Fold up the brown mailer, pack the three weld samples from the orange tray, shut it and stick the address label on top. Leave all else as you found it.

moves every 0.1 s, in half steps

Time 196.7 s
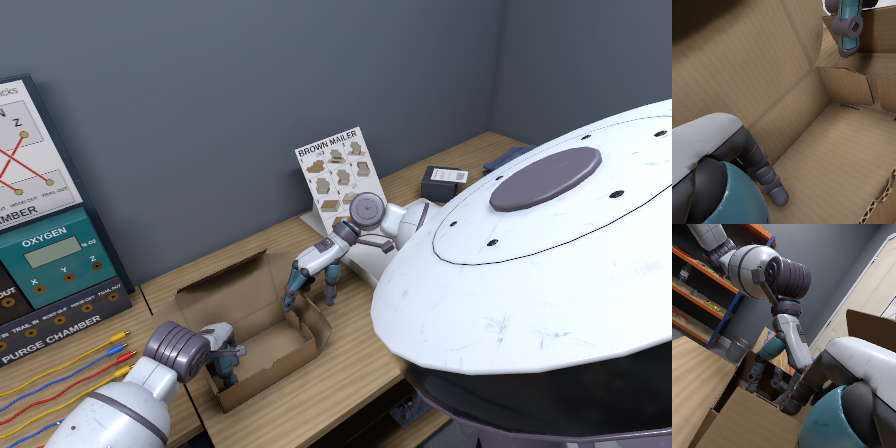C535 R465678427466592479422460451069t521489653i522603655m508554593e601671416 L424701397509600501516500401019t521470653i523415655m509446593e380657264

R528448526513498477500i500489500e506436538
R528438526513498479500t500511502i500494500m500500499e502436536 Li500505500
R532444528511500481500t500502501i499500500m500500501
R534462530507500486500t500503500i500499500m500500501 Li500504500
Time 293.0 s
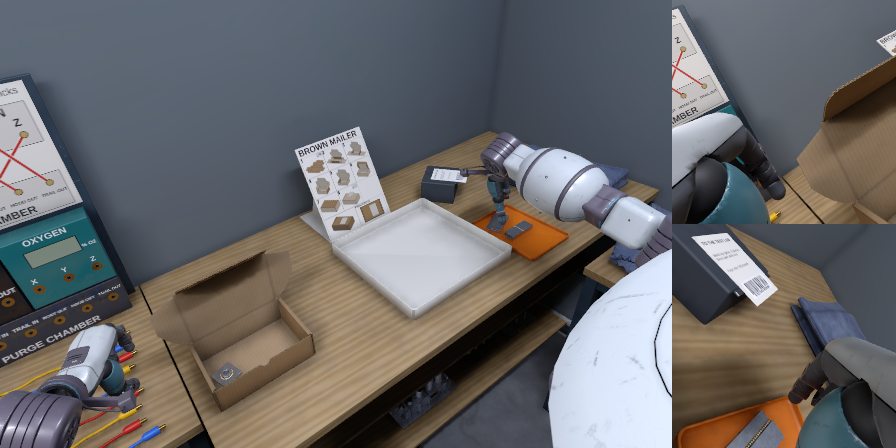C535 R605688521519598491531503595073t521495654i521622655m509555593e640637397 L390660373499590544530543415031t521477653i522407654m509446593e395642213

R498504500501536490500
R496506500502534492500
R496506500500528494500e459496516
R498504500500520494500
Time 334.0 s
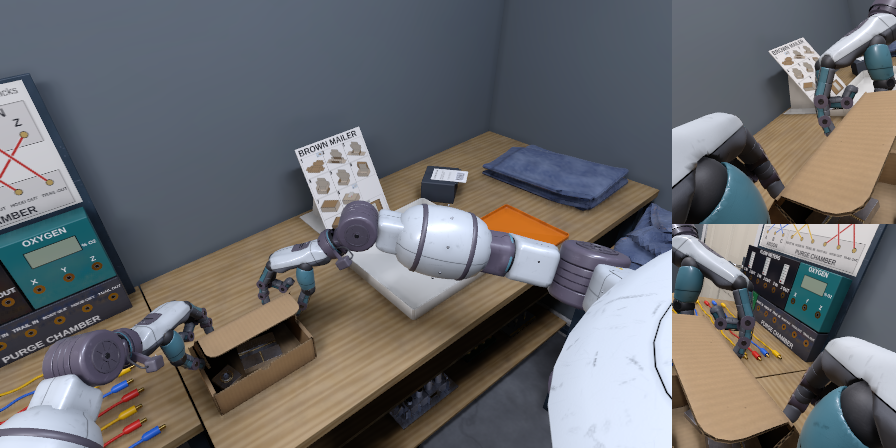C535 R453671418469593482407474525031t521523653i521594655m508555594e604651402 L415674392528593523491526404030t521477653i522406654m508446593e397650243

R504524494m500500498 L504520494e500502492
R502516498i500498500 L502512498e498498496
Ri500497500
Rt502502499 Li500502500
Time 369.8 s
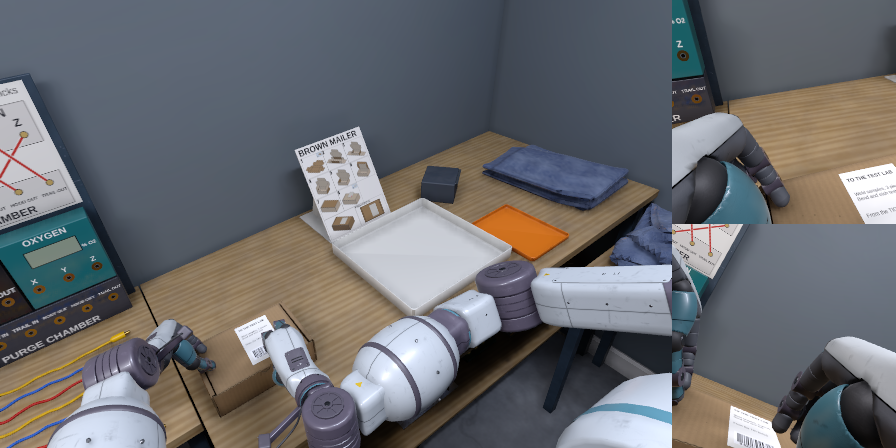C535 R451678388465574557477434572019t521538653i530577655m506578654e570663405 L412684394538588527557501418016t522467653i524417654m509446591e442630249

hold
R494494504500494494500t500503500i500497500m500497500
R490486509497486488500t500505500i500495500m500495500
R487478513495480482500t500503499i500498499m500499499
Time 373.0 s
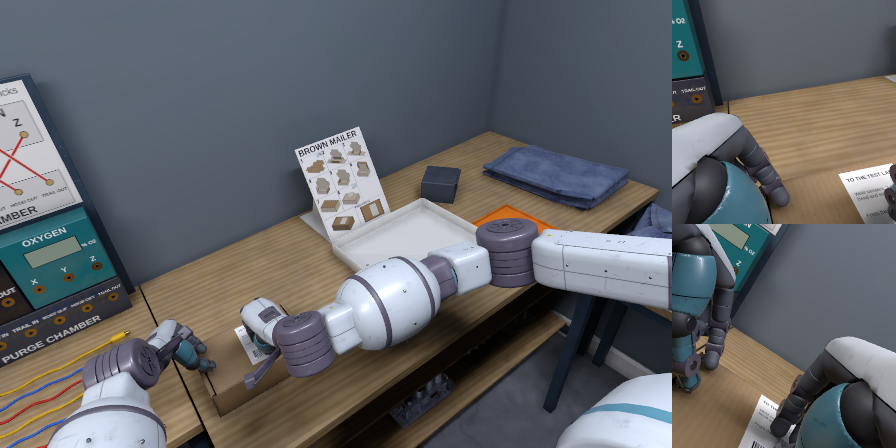C535 R442681400478592531449462577007t521545653i530573655m506573654e571645416 L412684394538588528557501418016t522467653i523416654m509446591e442630249

R515510475
R511510481t500490502
R506510492t500493502
hold
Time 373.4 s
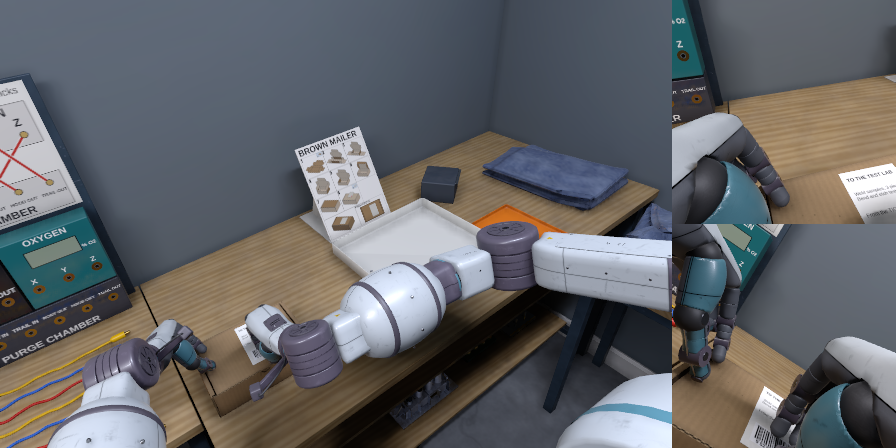C535 R445681396479593531449462577009t522544653i530573655m506573654e571647416 L412684394538588528557501418016t522467653i523417654m509446591e442630249

hold
hold
L496504502500500500500
Rt499492501
Li499497500
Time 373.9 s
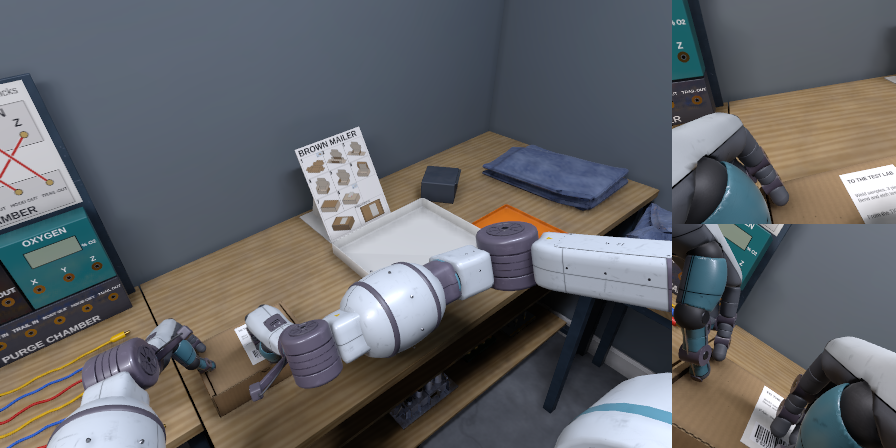C535 R445681396479593531449462577009t521544653i530573655m506573654e571647416 L412684394538588528557502418019t522469653i523415655m509446591e442630249

Rt499491501 Lt499502500
Rt499492502
L498502500
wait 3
R500484500t499490502i500502500m500502500
R504460502t499486502i500505500m500505500 L500500500t500504500i500496500
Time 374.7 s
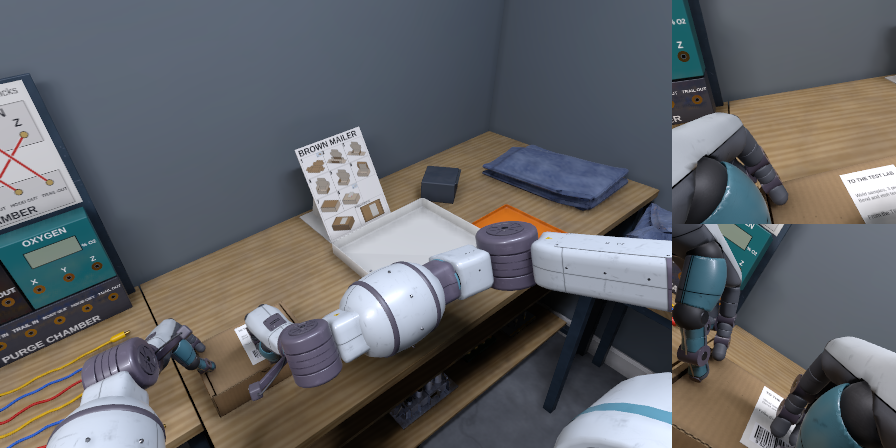C535 R445680396479593531448463577014t521539654i530573655m506573654e571646416 L411684394538588528557501418021t522471653i523414654m509446591e442630249

R531444510t500490500i500508500m500508500e516456533 L502492498498500498500t499511501i499489501m500500501
R565446520t501495499i500510500m500510500e541440558 L502480494t500515500i499485500
R588444527t501496498i500511500m500511500e560450565 L493454484t500512500i499488500
R594448527t501494499i500511500m500511500e567470558 L482436469t500507500
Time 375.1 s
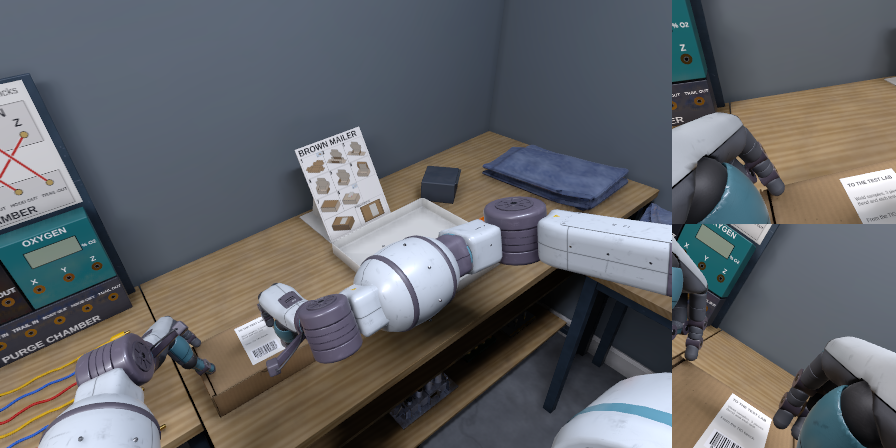C535 R456669400479592532449462577034t521529654i530584655m506584654e578637426 L411680393539588527557500418041t521484653i521399655m509446592e442628248

R594450527t500494499i500509500m500509500e571480552 L467432450
R590454525i500505500e569480546 L454438437
R571464520t500498500e556484535 L448446429
R551474515e537488522 L450448433
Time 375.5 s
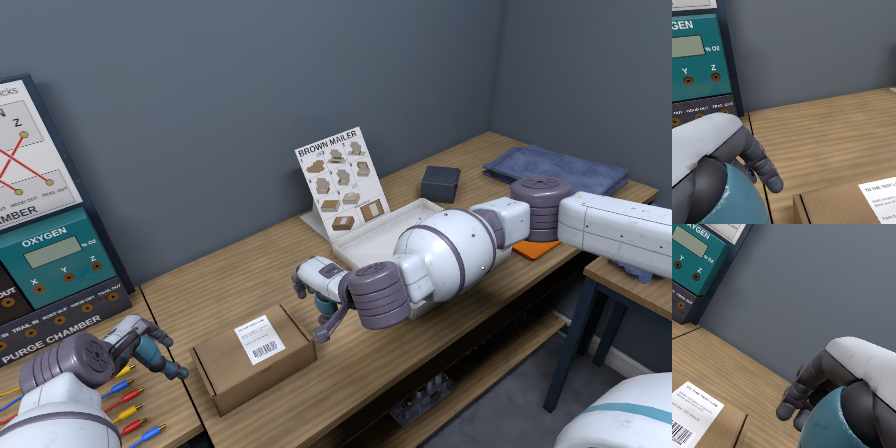C535 R474659405478592532448462577049t521524653i530593655m506593654e592633436 L403666380538588527557501418045t521487653i521397655m509446592e443620240

R526488507 L459458446
R508498504 L472472462
L487488481
hold
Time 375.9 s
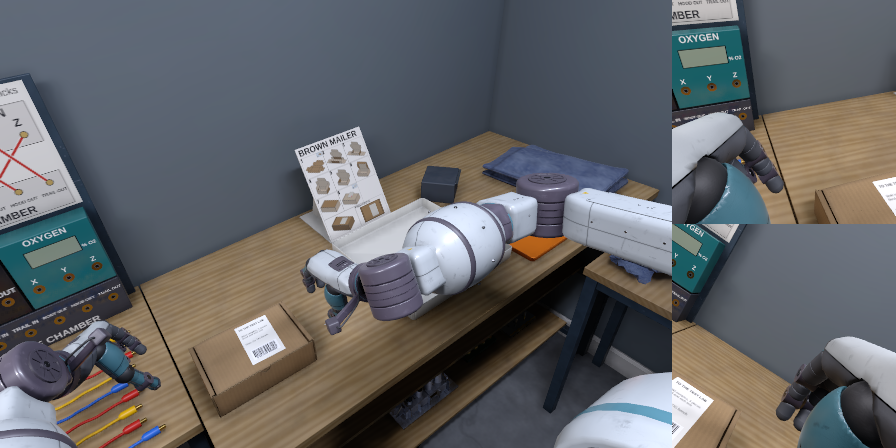C535 R477657406479593531448462577049t521523653i530593655m506593654e595632437 L397659371538588527557500418045t521487653i521397655m509446592e444615235

R500500500
hold
L500500500
hold
R502500500
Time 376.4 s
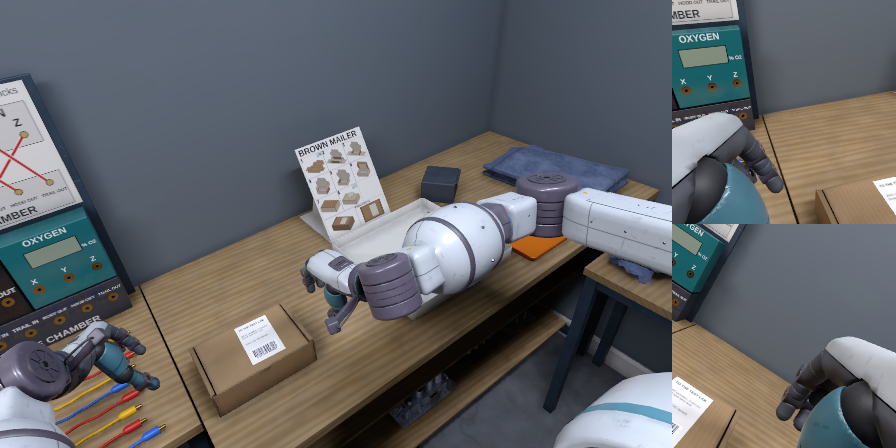C535 R477657406479593531448462577049t521523653i530593655m506593654e594632437 L397659371539588527557500418045t521487653i521397655m509446592e444615235

hold
R502500500
hold
hold
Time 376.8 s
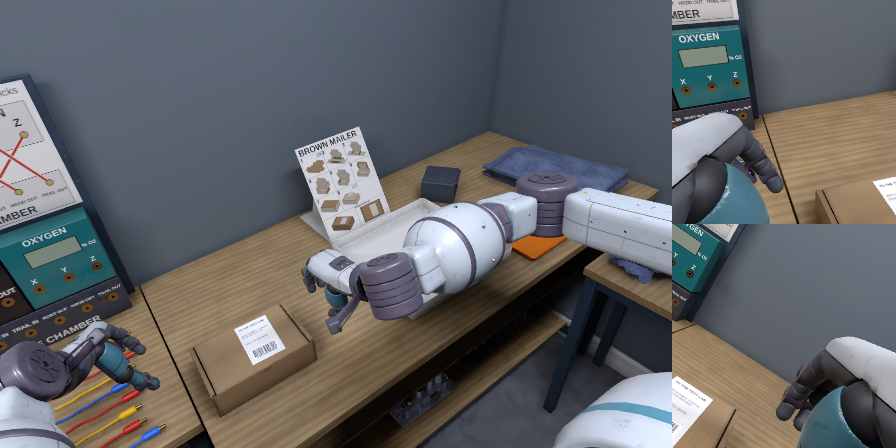C535 R478657406479593531448462577049t521523653i530593655m506593654e595632437 L397659371539588527557500418045t521487653i521397655m509446592e444615235

hold
hold
hold
hold
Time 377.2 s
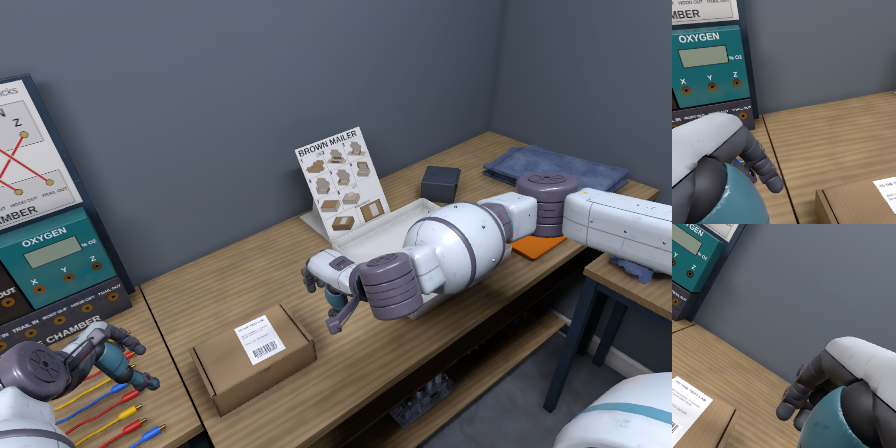C535 R478657406480593531448462577049t521523653i530593655m506593654e595632437 L397660371539588527557500418045t521487653i521397655m509446592e444615235

done
